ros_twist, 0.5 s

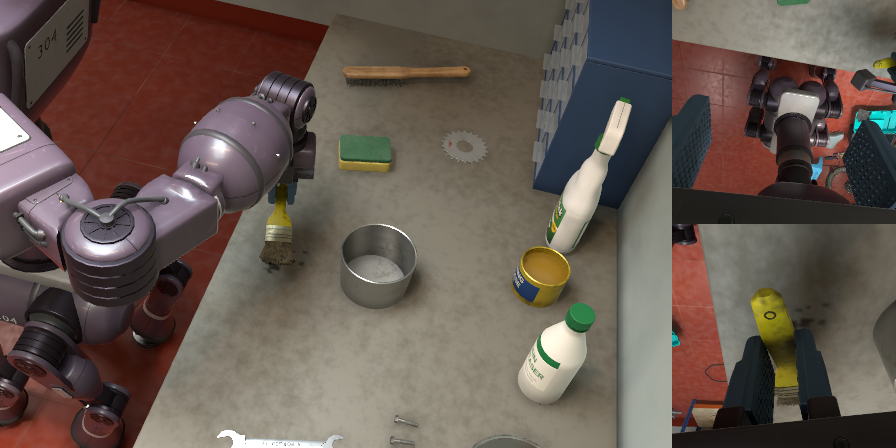R 576 -79 113, 2 -7 -100, 97 26 0, 18. L 594 152 379, 0 0 -100, 0 -100 0, 94. Camera 786 -843 959, -10 65 -76, 96 25 9

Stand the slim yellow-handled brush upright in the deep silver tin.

right_twist: {linear: {x: 0.073, y: -0.006, z: 0.119}, angular: {x: 0.69, y: 0.14, z: -0.20}}
right_gripper: {position: 0.000}
left_twist: {linear: {x: 0.000, y: 0.000, z: 0.000}, angular: {x: 0.00, y: 0.00, z: 0.00}}
left_gripper: {position: 0.094}
